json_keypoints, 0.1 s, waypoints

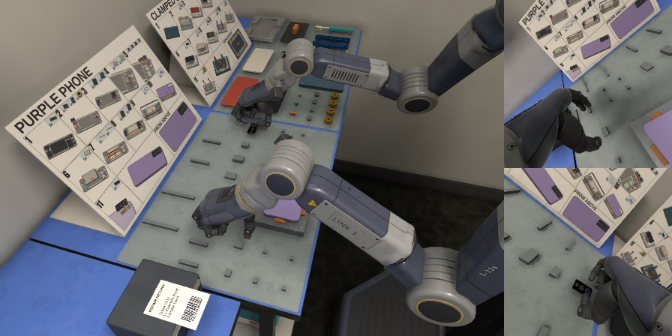R 597 -210 16, 0 1 -100, 100 0 0, 15, tips 18 26 107, 17 68 108, 6 44 74, -10 40 66, -21 39 59. L 529 161 59, -1 0 -100, -100 0 1, 62, tips 15 -9 125, 23 -85 125, 6 -86 126, -10 -40 66, -22 -39 60. Base. Camera 346 537 636, 23 -67 -71, -95 -30 -3
{"right": {"points": [597.8, -210.4, 136.3, 579.8, -209.5, 16.3, 615.0, -209.5, 16.2], "thumb": [17.6, 25.8, 106.8], "index": [17.4, 68.2, 108.1], "middle": [6.2, 43.7, 73.8], "ring": [-10.0, 40.1, 65.7], "little": [-21.2, 39.1, 59.5]}, "left": {"points": [530.4, 161.0, 178.6, 488.4, 161.2, 58.9, 570.3, 161.4, 58.2], "thumb": [14.9, -8.7, 124.6], "index": [23.4, -85.5, 125.4], "middle": [6.1, -85.6, 125.5], "ring": [-9.9, -40.3, 65.8], "little": [-21.6, -39.0, 59.9]}, "base": [0.0, 0.0, 0.000]}

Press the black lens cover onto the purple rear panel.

{"right": {"points": [593.9, -207.0, 128.2, 579.3, -207.3, 7.8, 613.9, -207.3, 8.6], "thumb": [17.7, 25.7, 106.9], "index": [17.3, 68.5, 108.2], "middle": [6.2, 43.7, 74.0], "ring": [-10.3, 40.2, 65.0], "little": [-21.0, 39.1, 59.8]}, "left": {"points": [530.3, 161.4, 178.4, 488.4, 161.7, 58.7, 570.6, 161.8, 58.2], "thumb": [14.8, -8.8, 124.6], "index": [23.4, -85.7, 125.4], "middle": [6.2, -85.9, 125.5], "ring": [-9.9, -40.3, 65.6], "little": [-21.4, -39.0, 60.2]}, "base": [0.3, 0.5, -0.001]}
